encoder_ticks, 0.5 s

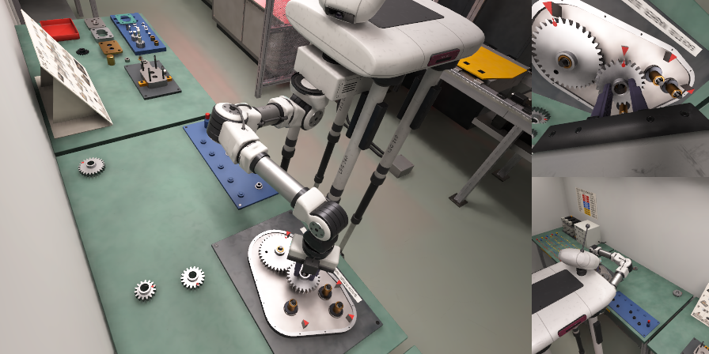R joints -7 106 -90 95 -73 88 59, 536 440 67, 0 0 -100, -67 74 0, 29. Torso joints 575. Base. Camera 922 681 832, -45 -53 -72, -84 53 13
1963,3260,1022,3124,1214,3055,2724,29,575,0,0,2048

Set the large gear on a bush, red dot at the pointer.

1963,3250,1012,3130,1203,3043,2727,1,575,0,0,2048
